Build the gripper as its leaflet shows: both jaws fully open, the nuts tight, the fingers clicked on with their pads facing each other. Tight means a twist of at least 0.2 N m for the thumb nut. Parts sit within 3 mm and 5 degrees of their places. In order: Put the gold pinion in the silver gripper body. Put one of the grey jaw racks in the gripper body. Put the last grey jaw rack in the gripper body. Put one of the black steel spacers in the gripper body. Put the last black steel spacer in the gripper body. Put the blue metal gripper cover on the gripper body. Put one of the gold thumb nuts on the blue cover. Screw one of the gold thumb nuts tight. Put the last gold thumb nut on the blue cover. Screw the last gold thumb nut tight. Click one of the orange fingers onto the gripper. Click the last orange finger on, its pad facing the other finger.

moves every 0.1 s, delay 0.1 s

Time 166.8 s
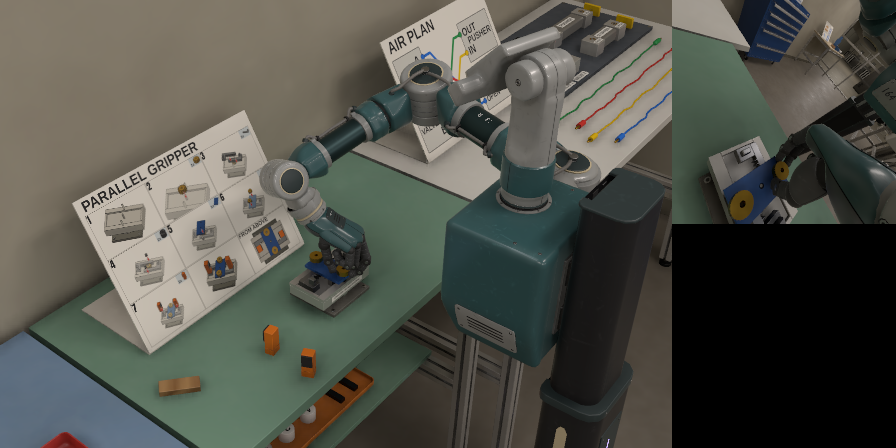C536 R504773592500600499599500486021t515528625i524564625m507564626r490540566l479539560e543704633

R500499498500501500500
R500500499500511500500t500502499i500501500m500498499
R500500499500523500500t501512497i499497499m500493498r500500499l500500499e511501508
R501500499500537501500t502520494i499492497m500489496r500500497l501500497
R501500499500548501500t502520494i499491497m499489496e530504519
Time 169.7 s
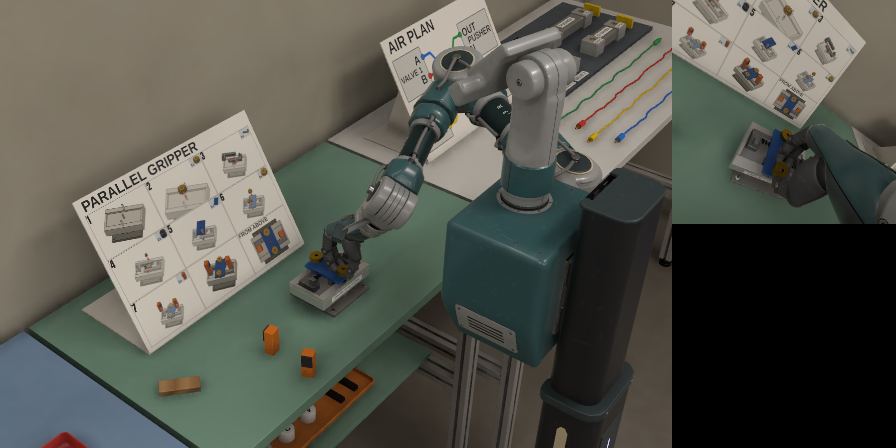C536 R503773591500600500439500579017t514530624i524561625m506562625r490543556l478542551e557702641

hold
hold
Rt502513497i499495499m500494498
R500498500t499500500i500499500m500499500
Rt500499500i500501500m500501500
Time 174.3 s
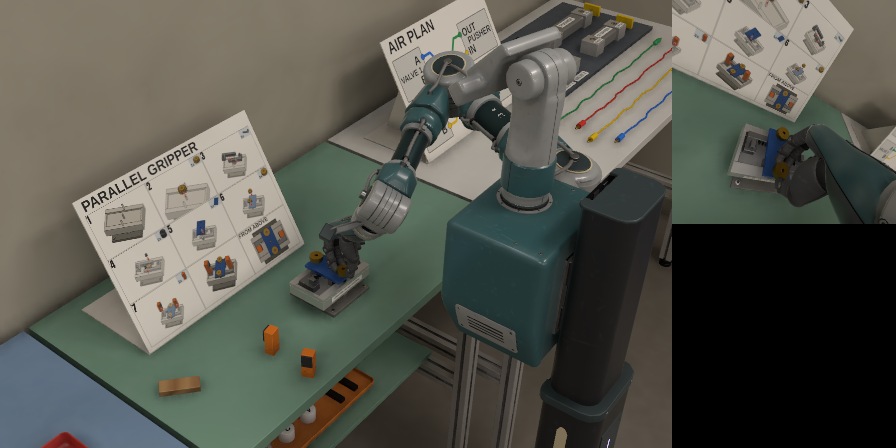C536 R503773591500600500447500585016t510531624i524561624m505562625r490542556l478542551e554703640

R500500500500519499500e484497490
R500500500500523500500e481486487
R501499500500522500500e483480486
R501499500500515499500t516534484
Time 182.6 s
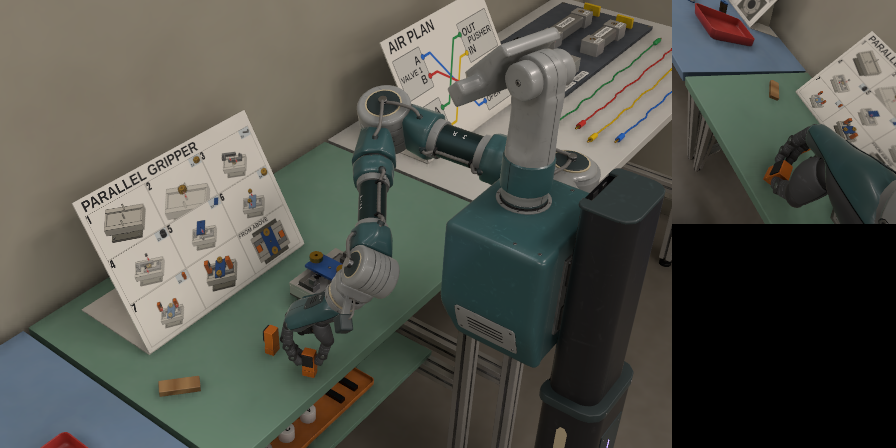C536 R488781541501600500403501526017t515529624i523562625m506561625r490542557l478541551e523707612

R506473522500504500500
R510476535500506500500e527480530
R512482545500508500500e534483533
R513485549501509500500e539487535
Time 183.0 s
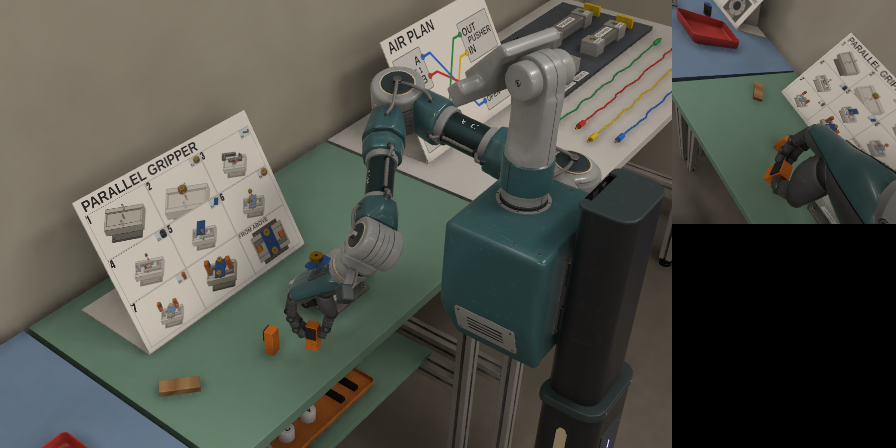C536 R490771550501600500405501531017t515529624i523562625m506561625r490542556l478541551e530700621

R513486550501509500500e544488535
R513486549500509500500e547489531
R513486549500509500500
R512486549501509500500
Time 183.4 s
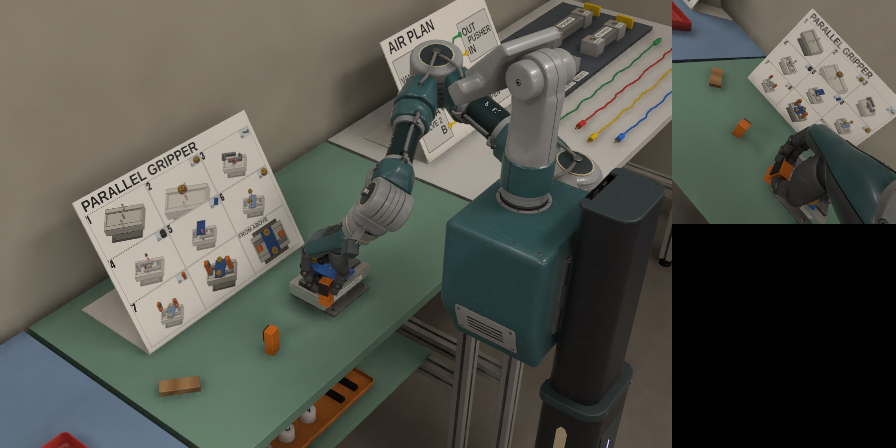C536 R496765572500600500410500543017t515529624i523562625m506561625r490542556l478541551e548694635

R512485549501509500500
R512486548500509499500e553493517
R512488547500508499500
R510500538501507500500
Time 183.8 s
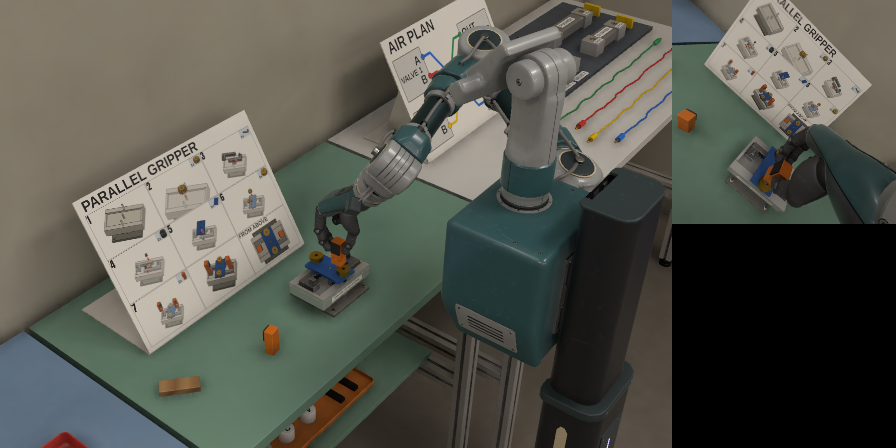C536 R501759594500600500416500555017t515529624i523562625m506561625r490542556l478541551e571692644

R507514527501505500500t500515496m500492497r500501500
R503518513t500517495i499492498
R501514503
R500508499m500491496
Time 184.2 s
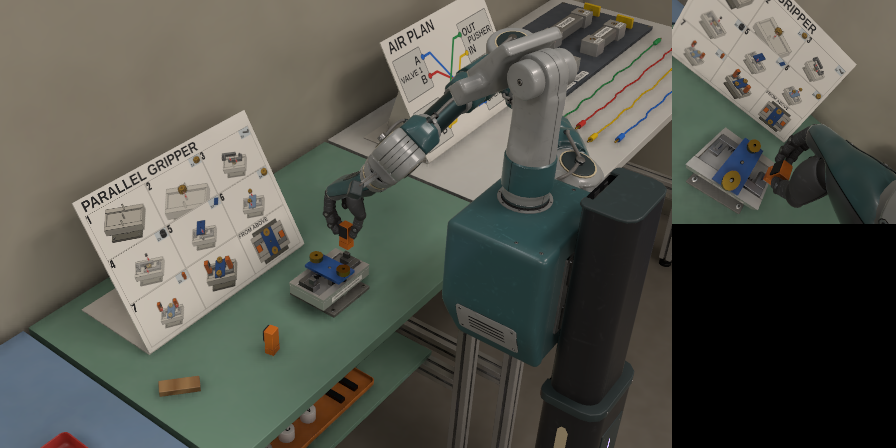C536 R505763606501600500421501561017t515529624i523562625m506561625r490543556l478541551e582696647

hold
hold
R501499498500501500500
hold
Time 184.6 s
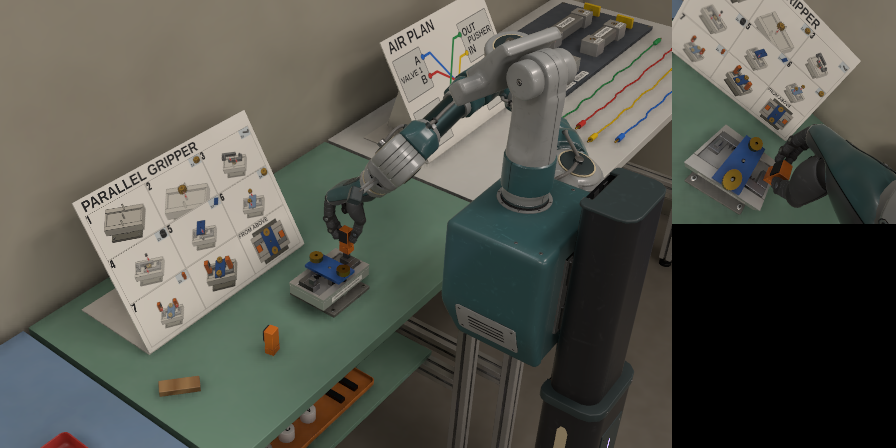C536 R505765607501600500421500561017t515529624i524561625m507561625r490543556l478541551e582697648

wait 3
R500500498500501500500
R500501498
R500502498
R500502499
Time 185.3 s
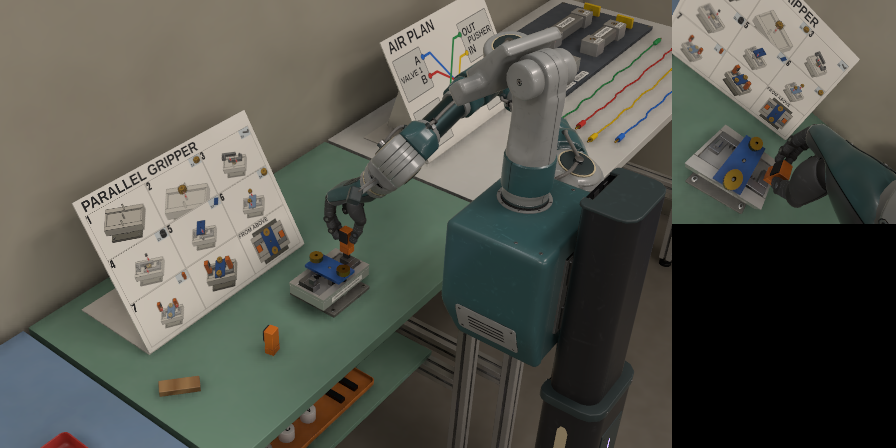C536 R505765606501600500422501562017t515529624i524561625m507561625r490543556l478541551e581697648

R500503499
R500504499
R500503498
R500502498
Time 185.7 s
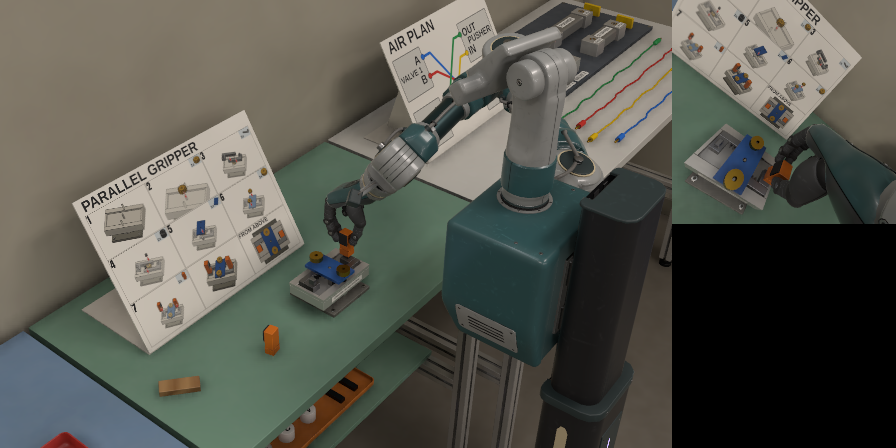C536 R505766606501600500422501562017t515529624i524561625m507561625r490543556l478541551e581698648

Rt502517495
hold
hold
hold
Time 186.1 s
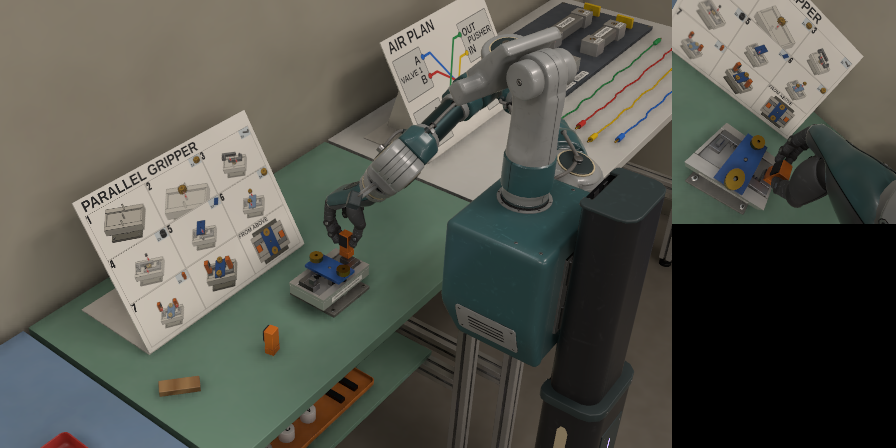C536 R505767606501600500422501562017t515529624i524561625m507561625r490543556l478541551e581699648

R500500499t502524491i498489496m499487494
R500501499t502526491
R501502500500499500500t503527490i498487495m499485493
R501502500500498500500
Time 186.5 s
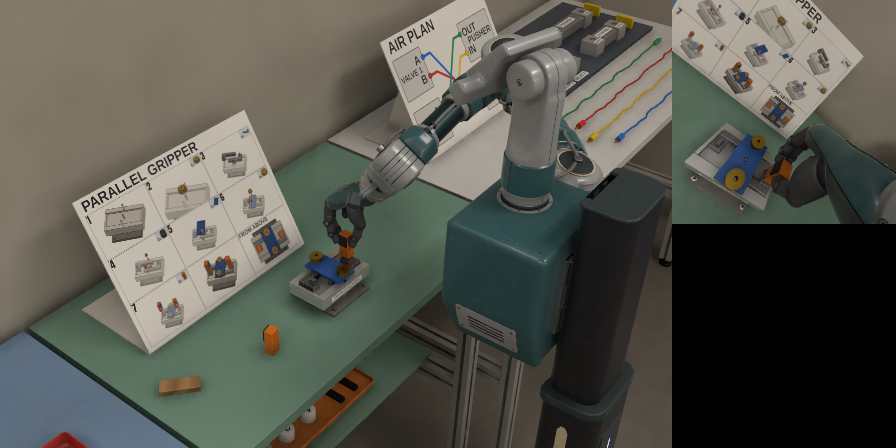C536 R505767606501600500422501562016t515530624i523561625m507561625r490543556l478541551e581699648

R501503499
R500505499
R500507499e499501500
R500509499t503531488i498486495m498485493
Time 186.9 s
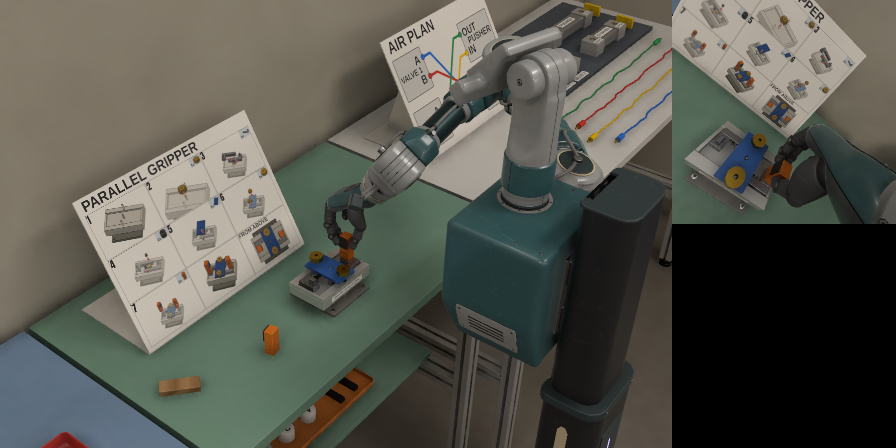C536 R505768606501600500420500561016t516530624i524561625m507560625r490543556l478541551e581700648

R500509499t503532487m498484493
R501510499
Ri497485495
R501508500
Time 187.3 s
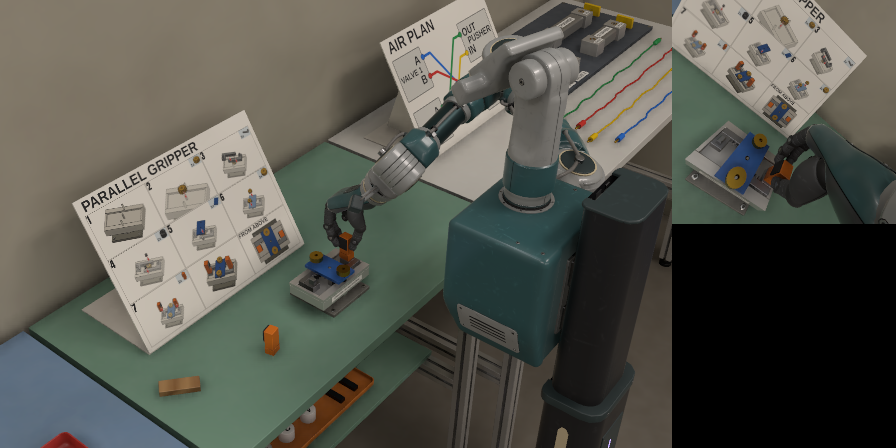C536 R505769606500600500420500560016t515530624i524560625m506560625r490543556l478541551e581699648

R501505500
R501502500
R501499499
R501497499
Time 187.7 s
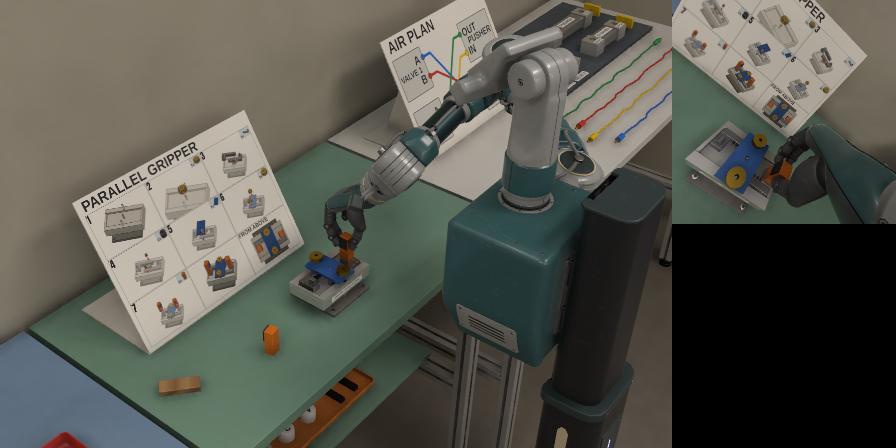C536 R505769606501600500420501560016t515530624i524560625m506560625r490543556l478541551e581699648

R501496499
R500495499
hold
R500496499
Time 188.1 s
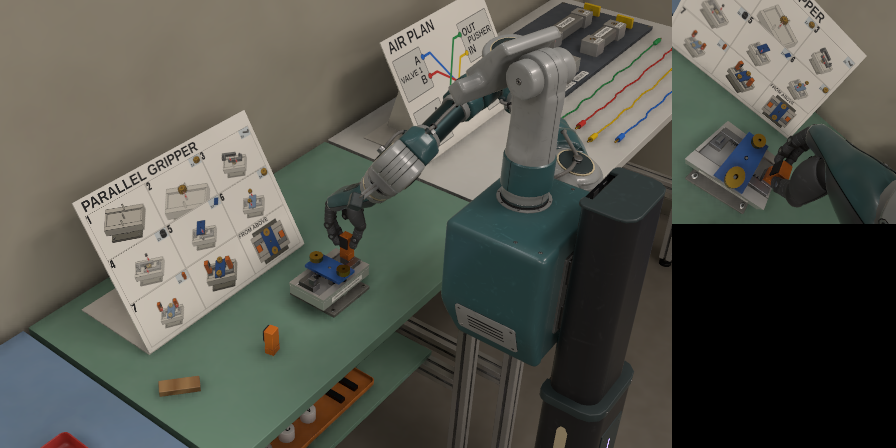C536 R505768606501600500420501561016t515529624i524560626m506560626r490543556l478541551e581699648

hold
hold
R500499499
R501502500501499500500
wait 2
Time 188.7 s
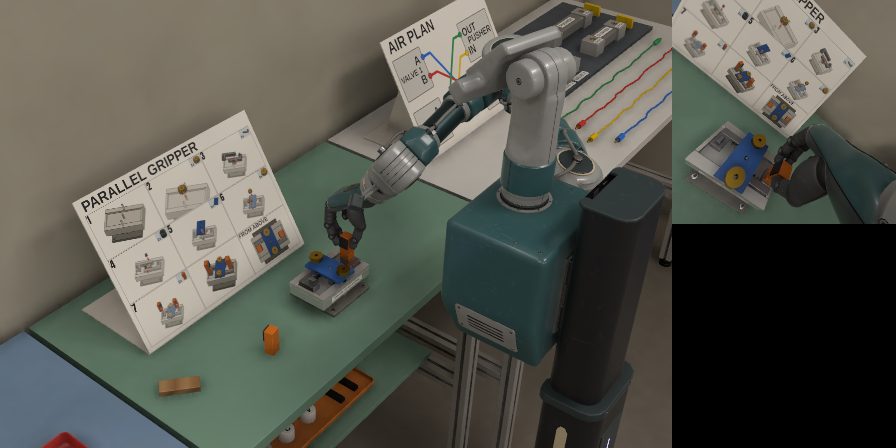C536 R505768607501600500420500560016t515530624i524560626m506560626r490543556l478541551e582699648

R500501499
hold
Rt502525491i498489496m500488494
Rt501509498i499496499m500496498
Rt500499500i500501500m500501500
Rt500499500i500501500
Rt500499500i500502500m500502500
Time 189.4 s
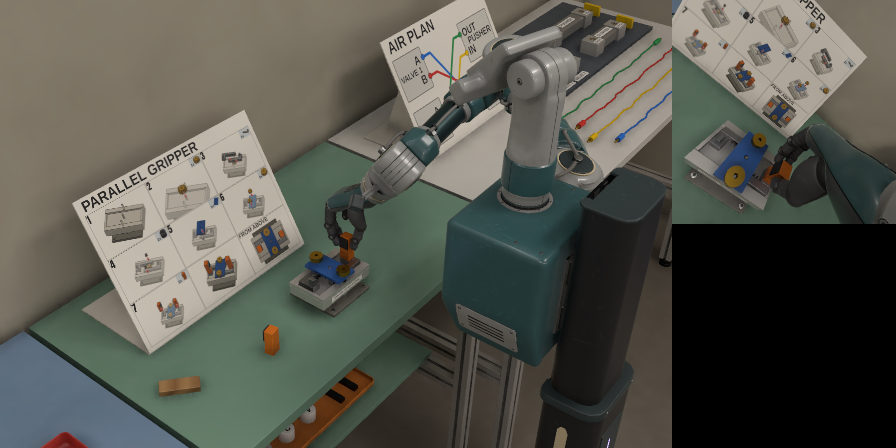C536 R505769607501600501420500560018t516528625i524561626m506561626r490543556l478541551e582699648

Rt500498500i500502500m500502500
Rt500496500i500506500m500507500r500499501l500499501
Rt499492500i500510500m500510500r500500503l500499504
Rt499495500i499508500r500499504l500499503
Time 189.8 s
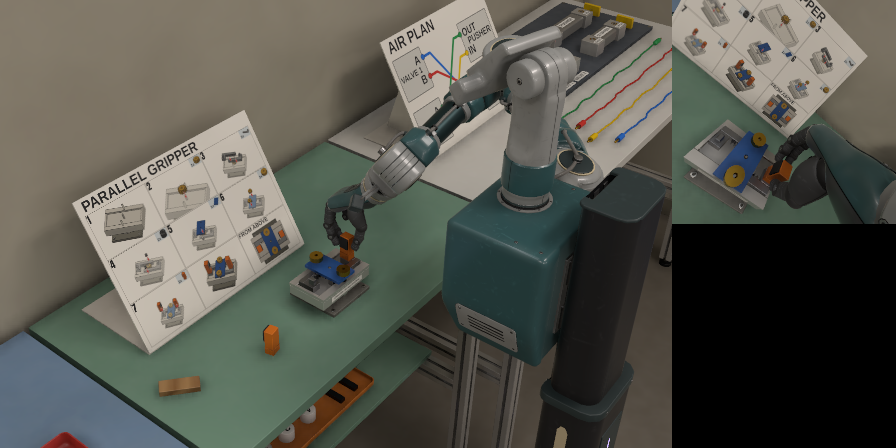C536 R505769607501600501420500560025t516525625i524565626m506565626r490543556l478541552e582699648

Rt500498500l501499506
Rr500497504l501499504
Rt500501500r500498504l501499504
R500498499
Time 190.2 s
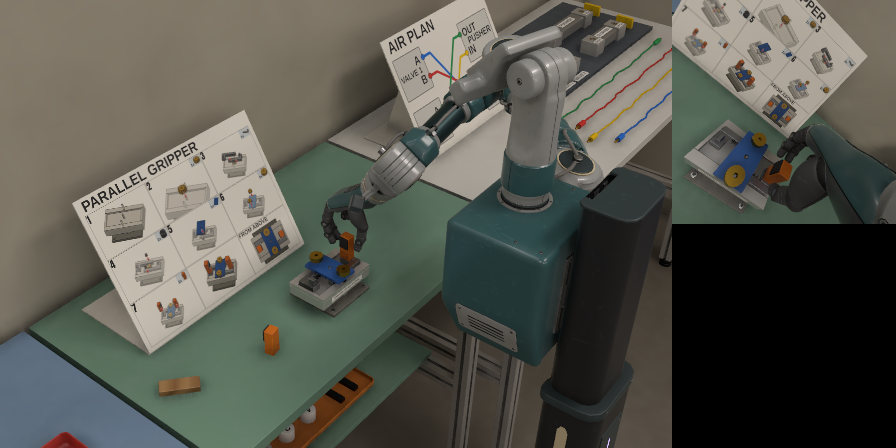C536 R505769607501600501420500560037t515520625i523573626m506573626r490541561l478539558e582699648

R500493499r500500502
R500485498r500500502
R499474496500497500500
R497467494500491500500e512481498
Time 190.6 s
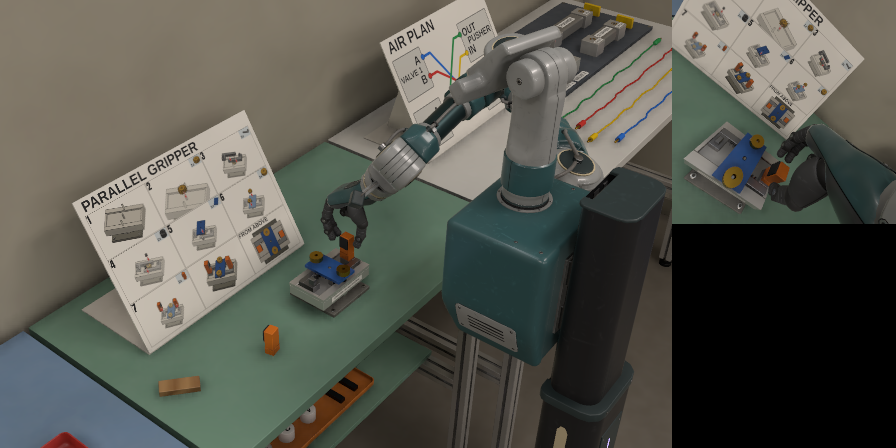C536 R505766607501600500420500560037t515521625i523573626m506573626r490540565l479539560e582698648

R492477486500477500500e514488500
R487492479500463500500e511499501
R484501476500456500500e505504501
R483503475500455501500e500502501
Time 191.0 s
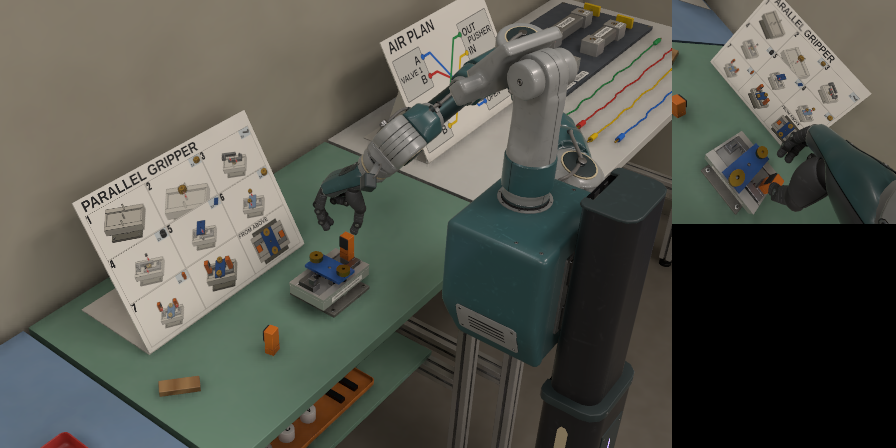C536 R502757601501600501405501531037t515521625i523573626m506573626r490540566l479539560e586693647

R484505474499455501500
R485505475499456501500
R485505476500457501500
R484504477500458501500e471521498
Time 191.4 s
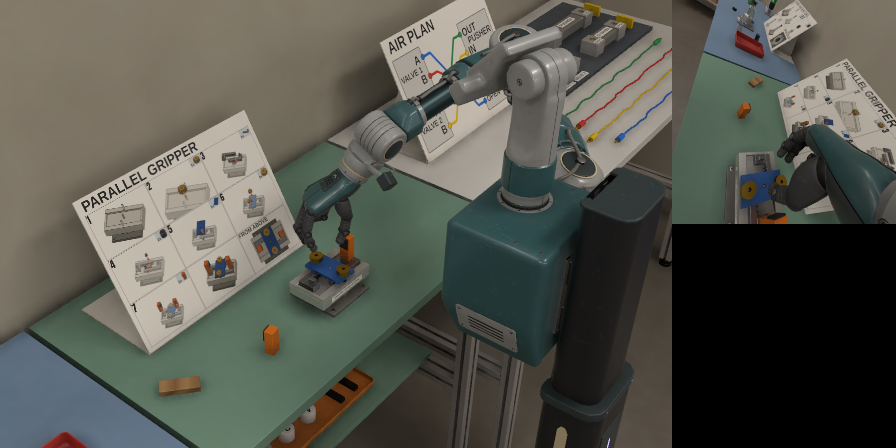C536 R495759591501600501406501466037t515521625i523573626m506573626r490540566l479539560e582694647

R484505476500458500500e467532498
R484506475499456500500e460531493
R484505474500454500500
R484504473500454501500
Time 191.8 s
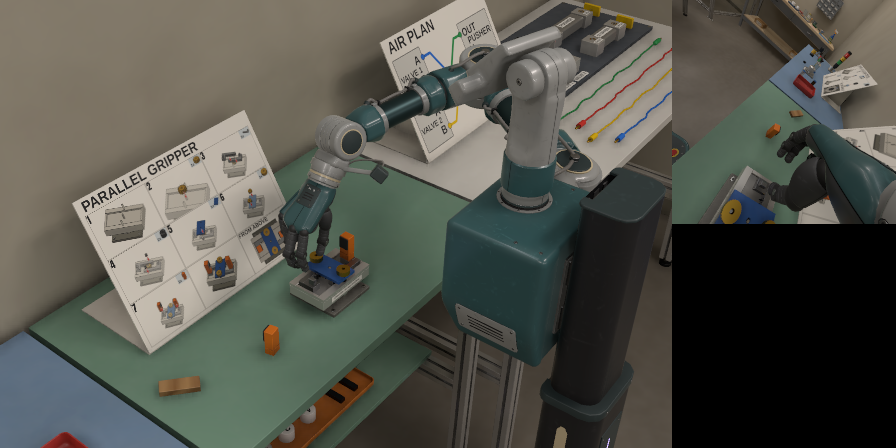C536 R488761582500600501444501417037t515521625i523573626m506573626r490540566l479539560e567704645

R485505473500455501500
R485505474500455500500e447513469
R485505474500454500500e446506462
R484505474500454501500
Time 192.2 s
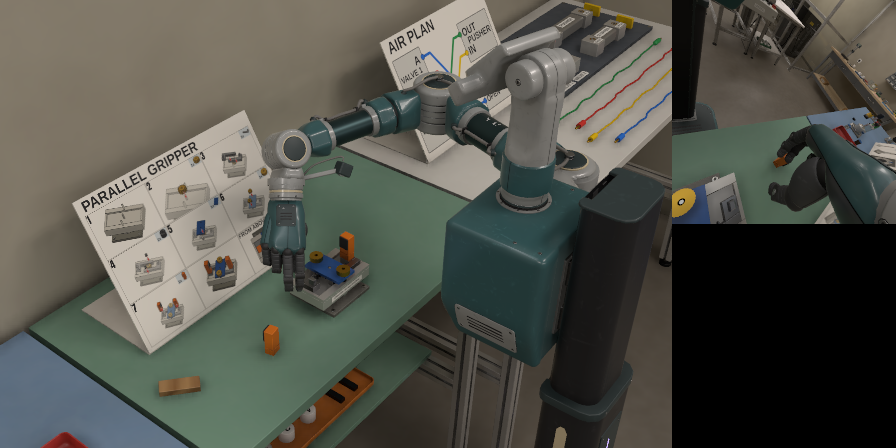C536 R481763571500600500509500400037t515521625i523573626m506573626r490540566l479539560e545712635

R484505474501455501500
R485505475501455500500e455503446
R487511478501461500500e463500449
R490519482501469501500
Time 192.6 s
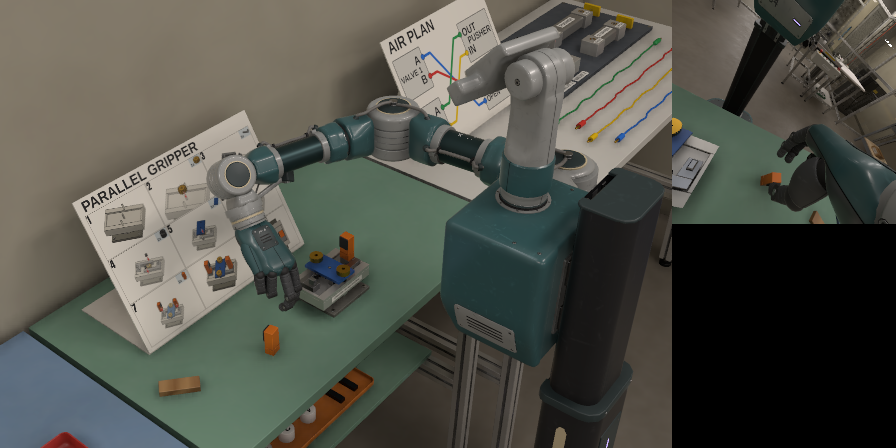C536 R474765561500600499570499428037t515521625i523573626m506573626r490540566l479539560e524714615

R494520490501481501500
R498517496501492500500
R500511500
hold
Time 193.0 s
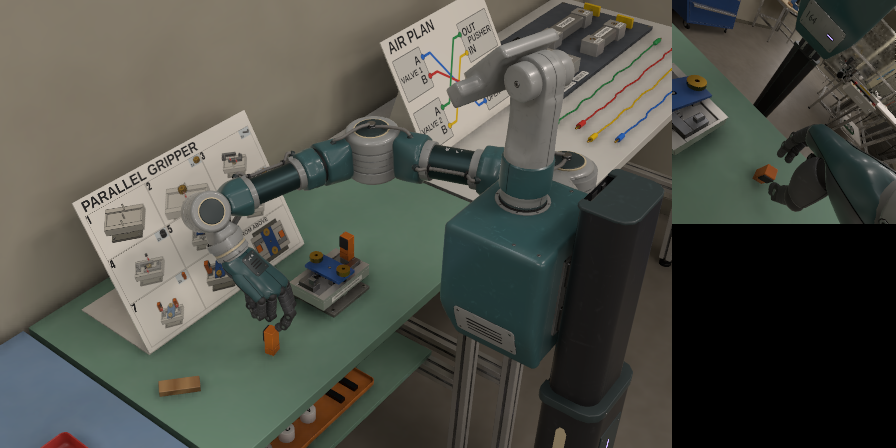C536 R471772556500600499588500453037t515521625i523573626m506573626r490540566l479539560e517717602

hold
hold
R501500499
hold
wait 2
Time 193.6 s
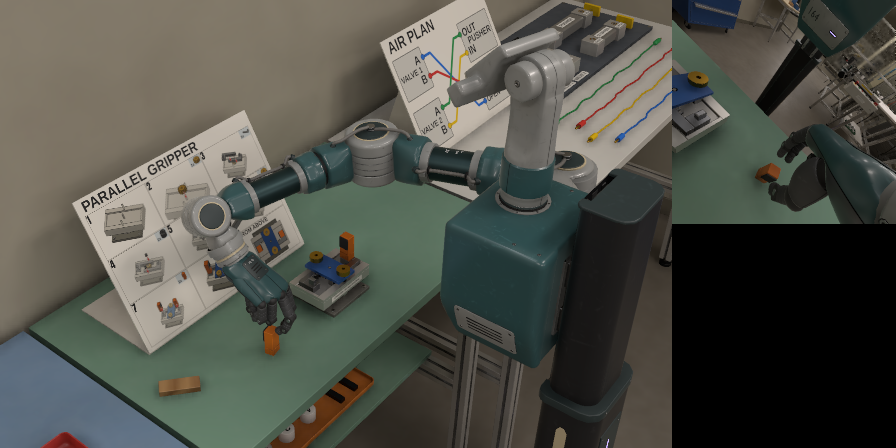C536 R471774556500600500588500453037t515521625i523573626m506573626r490540566l479539560e517717602

hold
hold
R502499500
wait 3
R501504499500499500500
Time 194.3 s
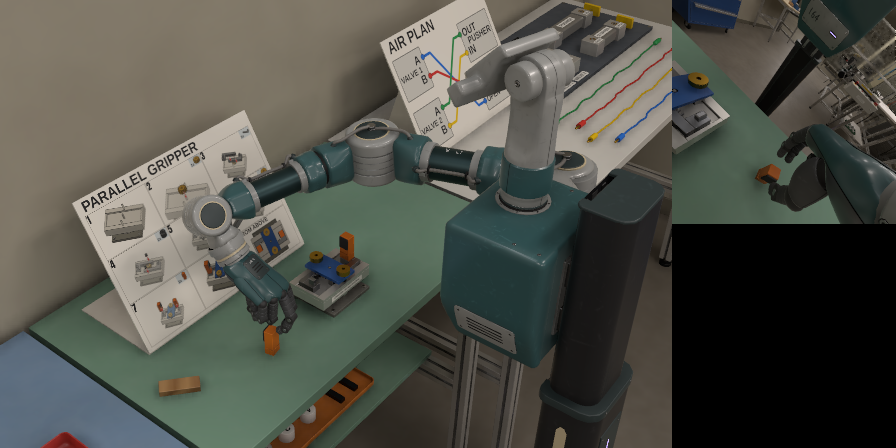C536 R471774556500600500588500453037t515521625i523573626m506573626r490540566l479539560e517717602

R501509500500498500500
R502514500500497500500
R502516500
R501515500500499501500
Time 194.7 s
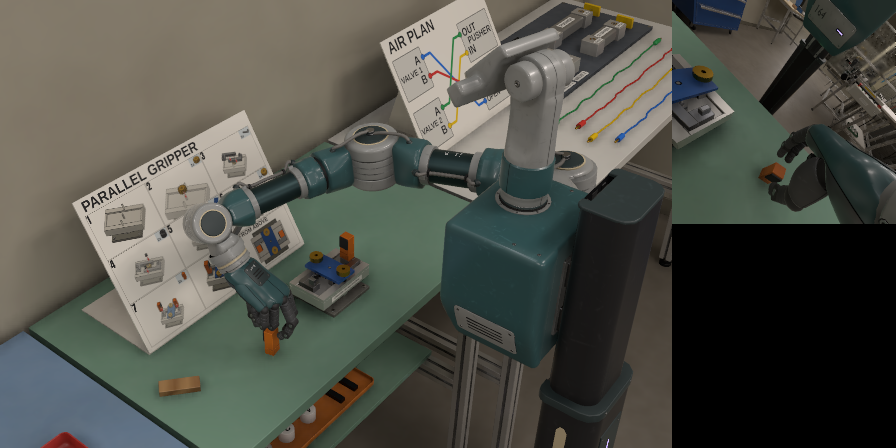C536 R471778556500600500590500456037t515521625i523573626m506573626r490540566l479539560e517719602

R501511500
R501505500
hold
hold
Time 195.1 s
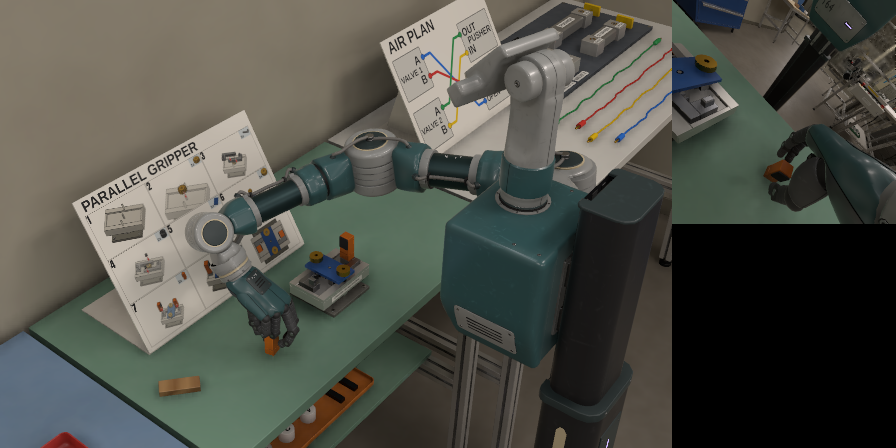C536 R471782556499600499590500456037t515521625i523573626m506573626r490540566l479539560e517722602

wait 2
R500501498t500506500i500494500m500494500
hold
R500501498t500506500i500493500m500494500
Rt500505500i500493500m500494500
Rt500505500i500493500m500494500
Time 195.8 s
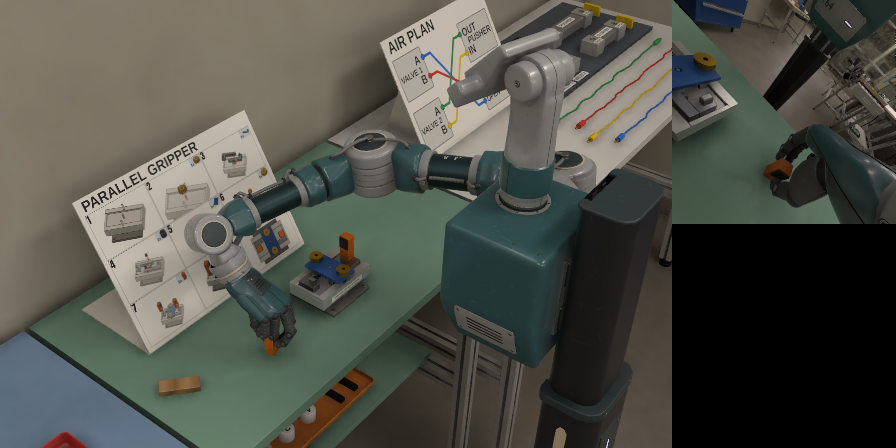C536 R471782556499600499590500456023t515528625i523566626m506566626r490540566l479539560e517722601

Rt500505500i500493500m500494500
Rt500502499i500497499m500498499
Rt501511497i499495498m500496498r500501499l500500499
Rt502520494i499492497m500493496r500500497l500500497
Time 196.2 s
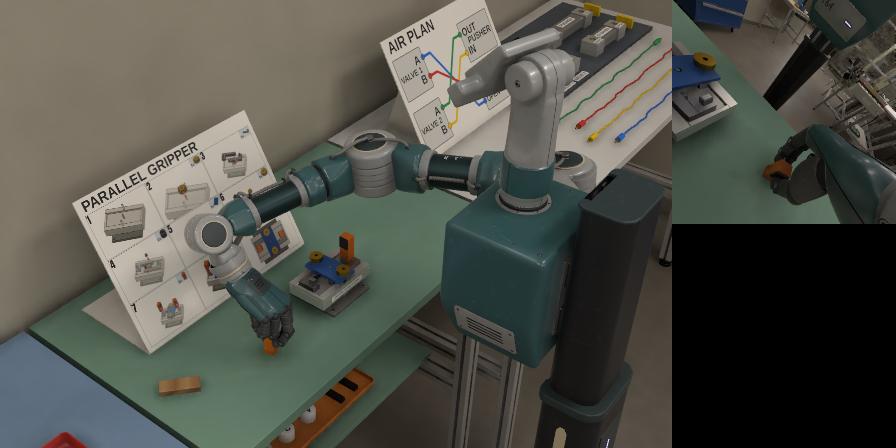C536 R471782556499600499590500456018t515528625i524561626m506562626r490540566l479539560e517722601

Rt502524492i498489496m500490496r500500497l501500497
Rm500490495r500500497l501501497
Rt502523492i498488496m499489495r500500497l501501497
R501498500r500500497
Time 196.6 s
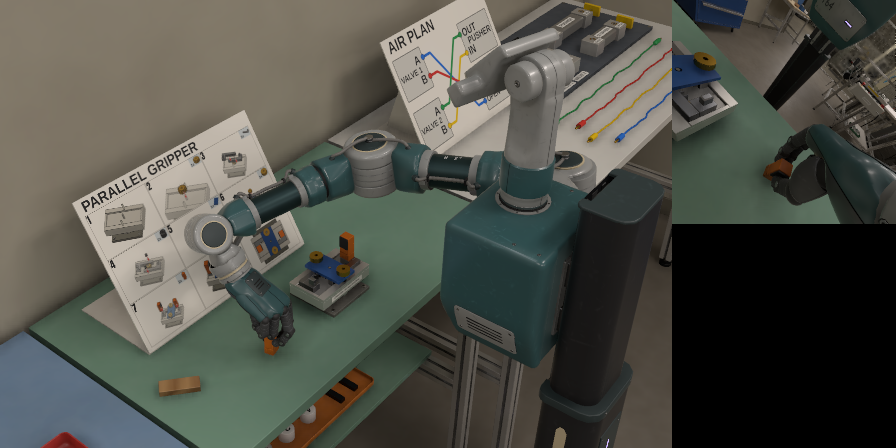C536 R471782556499600499590500456016t515531625i524561626m507562625r490540562l479540556e517722601

R501493500r500500497l500500498
R501486500500502500500e501491503
R505478506500511500500r500501498l500501498e506487516
R509474513500522500500e515488531
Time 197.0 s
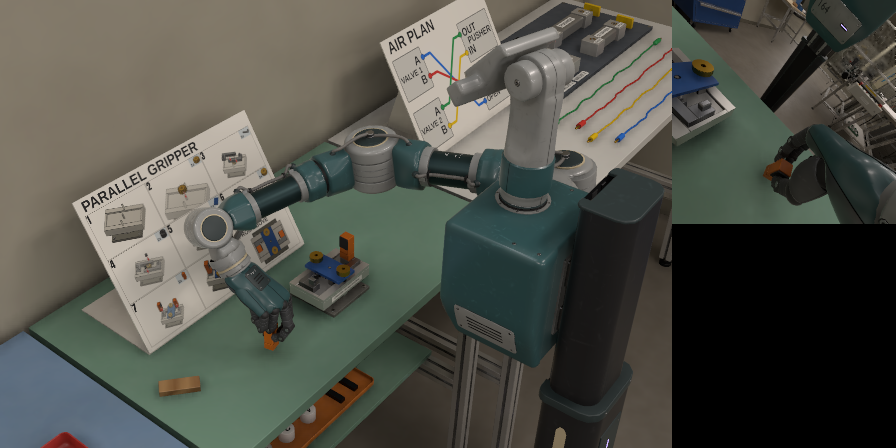C536 R471778556499600500588500453016t515531625i524561626m506561625r490540559l479540553e517721602

R513477521500534500500e530492547
R515481526499543500500t503523492r500501499l500501499e538494553
R517483528499546500500e547495554
R517484528499547500500e551492549
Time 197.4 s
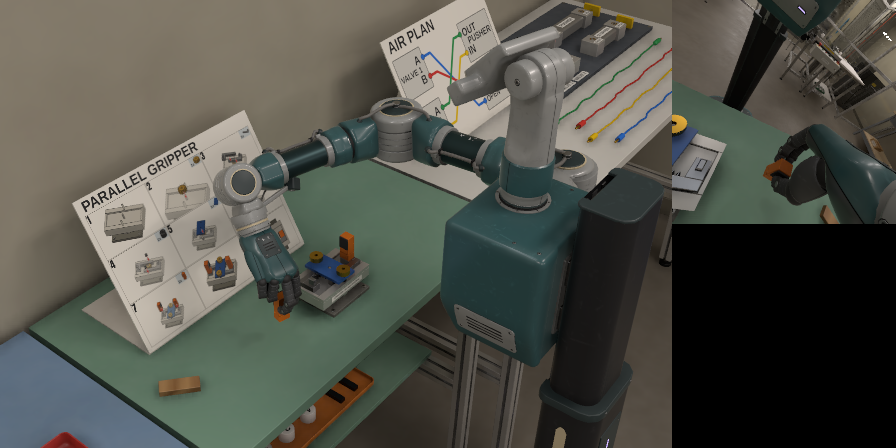C536 R477769566499600500552501415016t515531625i524561626m506561625r490541557l478541552e528716620

R517484527499547500500r499501499e555488544
R516484527499546500500e556486537
R516484527499546499500e556484530
R516485526500545499500e553482523
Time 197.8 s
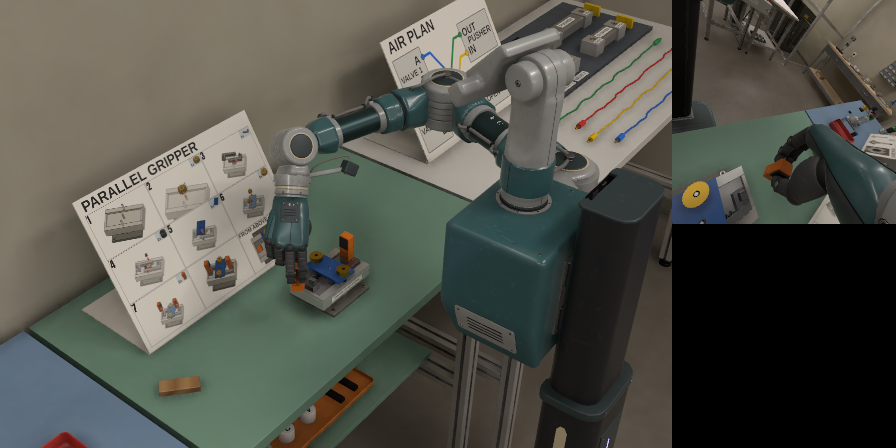C536 R484762578499600500486500401016t515531625i524561626m506561625r490542556l478542551e552711639

R513496521500537500500e545485516
R510507514499528500500
R505513507500515500500
R501513502500505500500
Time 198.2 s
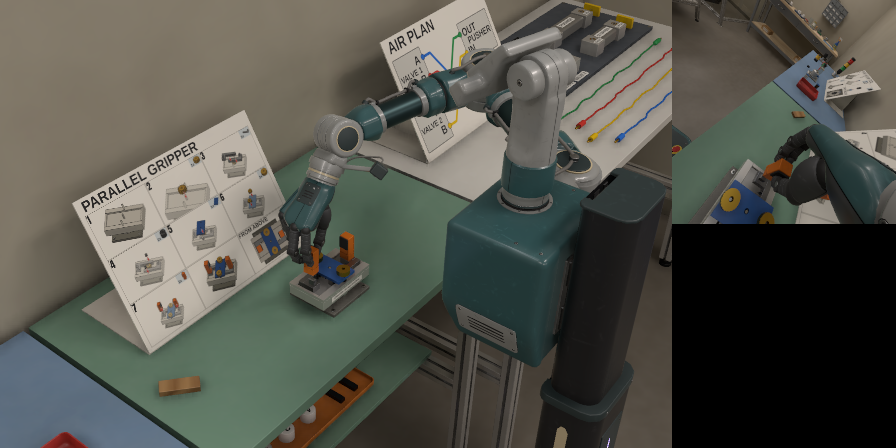C536 R489762586499600500440500420016t515531625i524561626m506561625r490542556l478542551e571705646

R500509499
hold
hold
hold
hold
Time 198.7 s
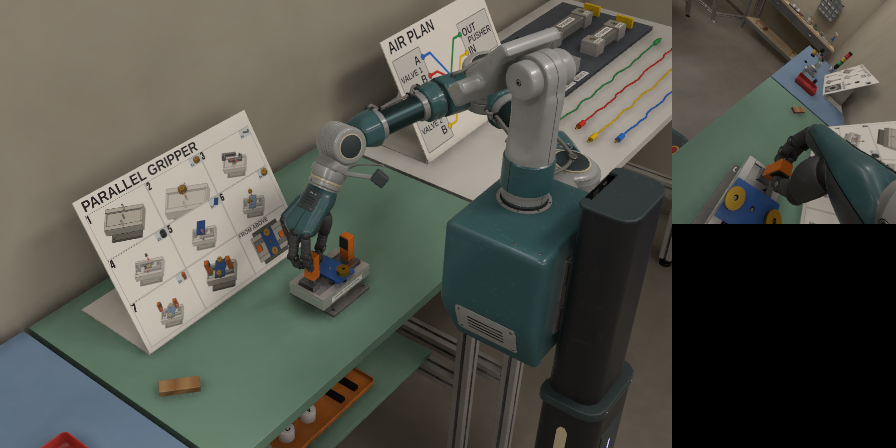C536 R489765587499600500439500421016t515531625i524561626m506561625r490542556l478542551e572706647

R500500498501501500500
R500500498501502500500
R501501498
R500502498500501500500
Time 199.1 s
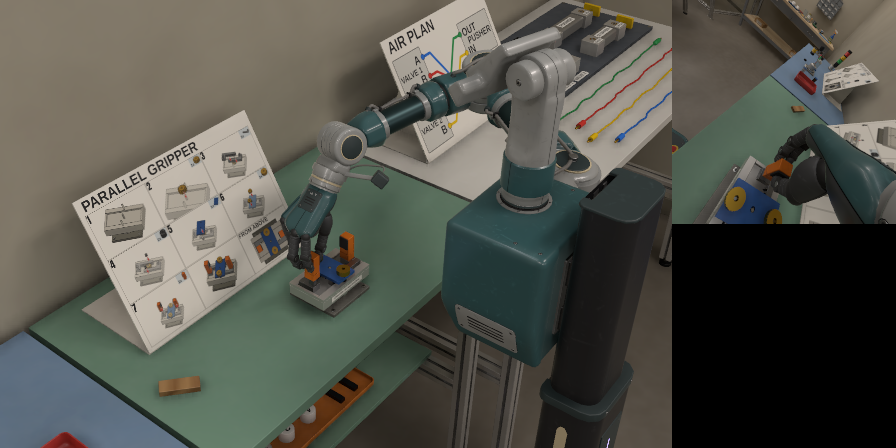C536 R489765587499600501438500422016t515531625i524561626m506561625r490542556l478542551e572706647

R500502499
R500503499
R500503499
R500503498
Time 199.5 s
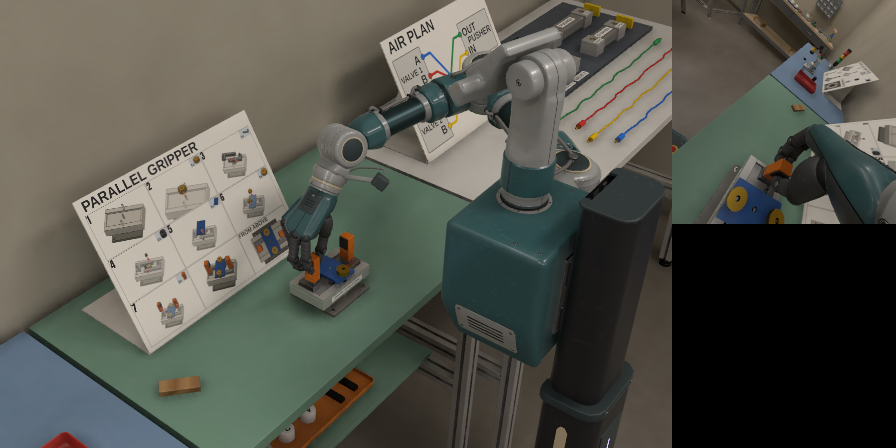C536 R489767587500600501437500422016t515531625i524561626m506561625r490542556l478542551e572706647

R500502498
hold
hold
hold
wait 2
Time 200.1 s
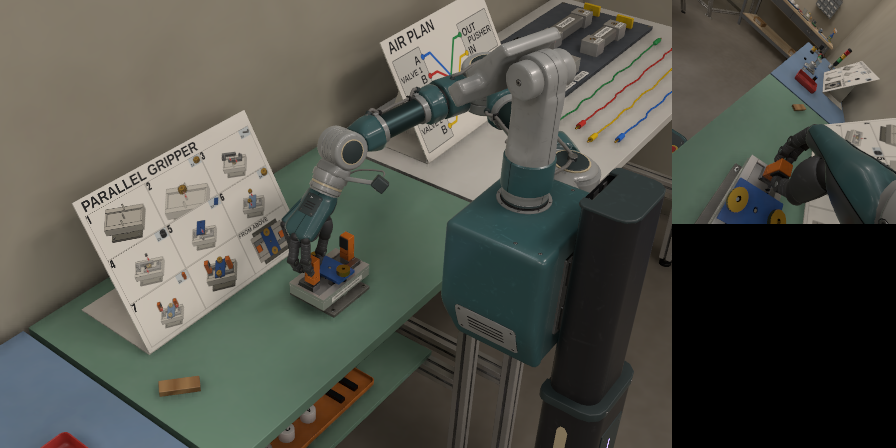C536 R489767586499600501437500422016t515531625i524561626m506561625r490542556l478542551e572707647

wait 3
R499500498t505531487i497483493m499486494r500501500
R499501498500501500500t505533486i497482493m499485494
R499502498
R500503498500501500500m500485493
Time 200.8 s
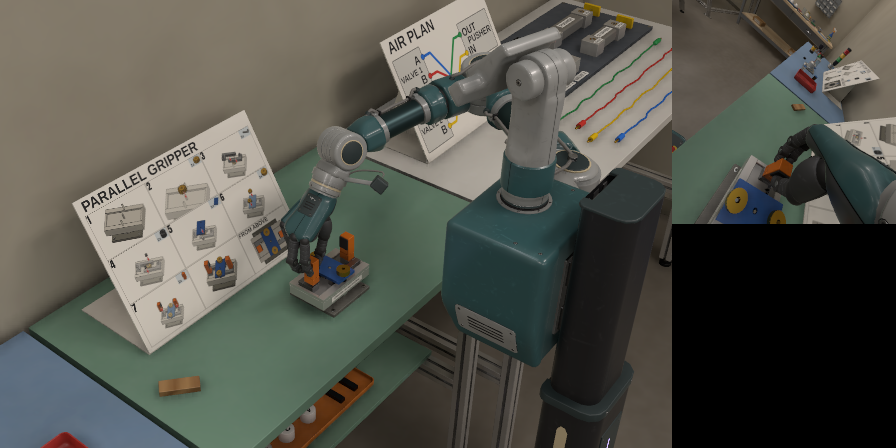C536 R489768586499600501436500423015t516531625i524561626m505561626r490543556l478542551e571707647

R500504498
R500506498
R500507499
R500509499
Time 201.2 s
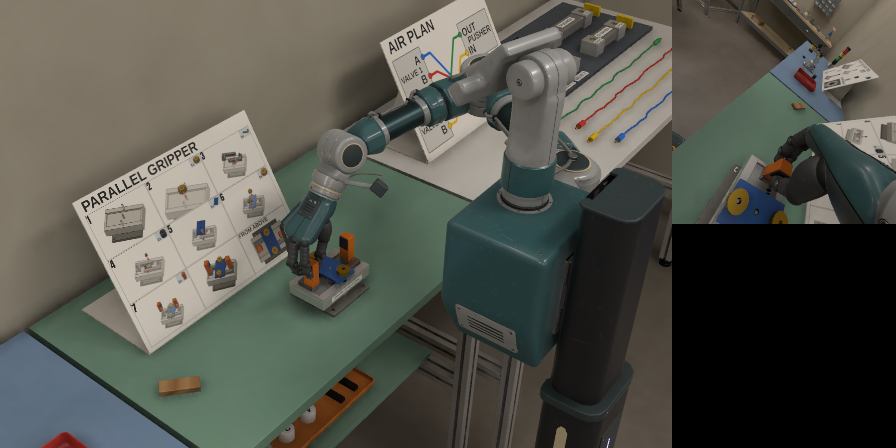C536 R489769586499600501436500423015t516531625i525560626m506561625r490543556l478542551e571707647

R500510499
hold
Rt503533485
hold
R501505498
R501502499
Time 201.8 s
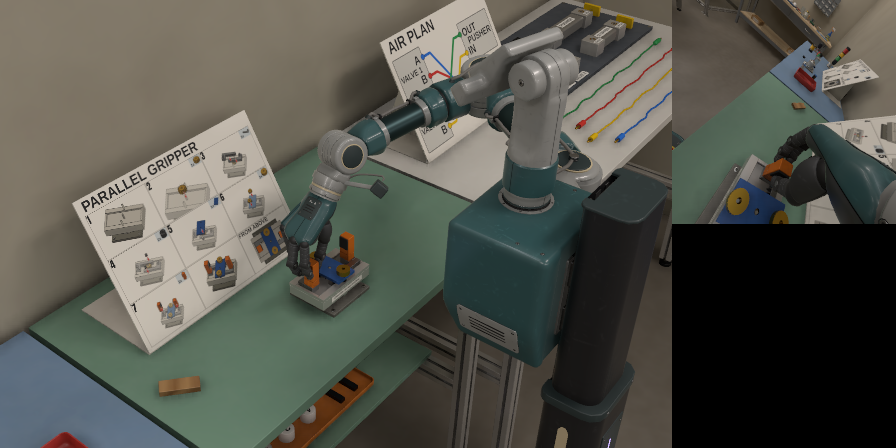C536 R489769586499600501436500423015t516531624i525560625m507560625r490543556l478542551e571708647

R501499499
R501496498
R500495498
R500495498
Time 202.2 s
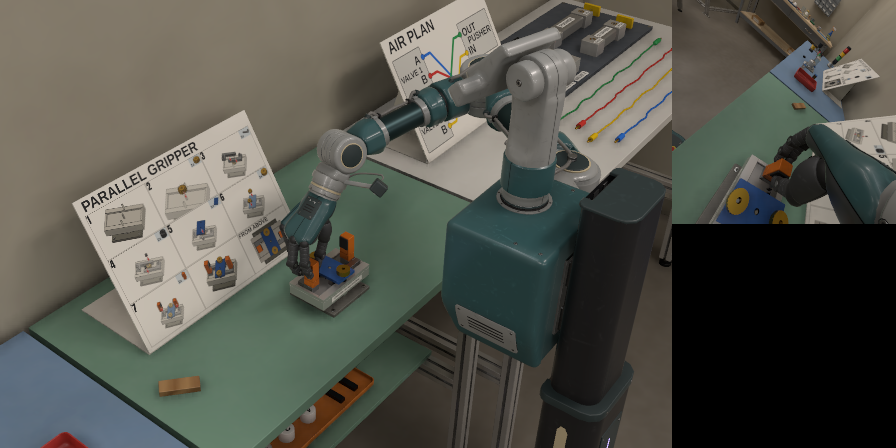C536 R489769586500600500436500423015t515531624i525560626m507561625r490543556l478542551e571708647

hold
Rt504533486m499484492
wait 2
R500499498500501500500
R500501498
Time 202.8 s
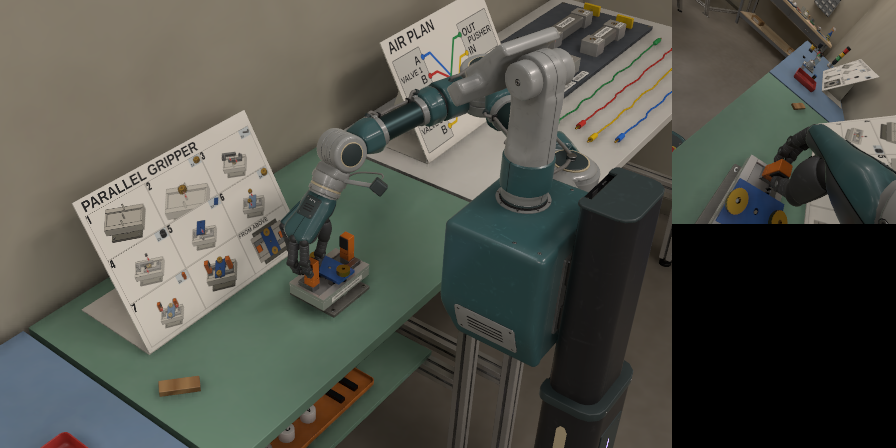C536 R489769586500600500436500423015t516530624i525560626m507561625r490543556l478542551e571708647

R500501498
hold
hold
Rt502524492i497488496m498489495
Rt501507498i499497499m499497499
